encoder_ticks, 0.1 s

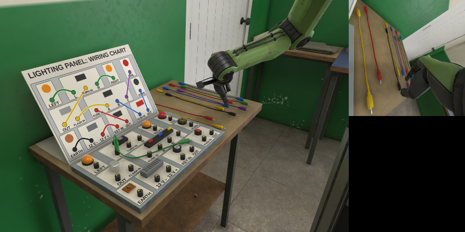R joints -27 39 110 -113 101, 167 -456 914, -40 -5 -92, -15 -98 12, 13, tips 14 27 125, 15 67 126, 6 44 74, -10 41 66. Torso joints 869. Camera 596 384 1332, -24 -85 -47, -96 27 1
1738,2495,3300,758,3196,13,14,27,125,15,67,126,6,44,74,-10,41,66,869

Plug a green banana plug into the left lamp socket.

1738,2495,3300,758,3196,14,15,27,125,15,67,125,6,44,74,-10,41,66,869
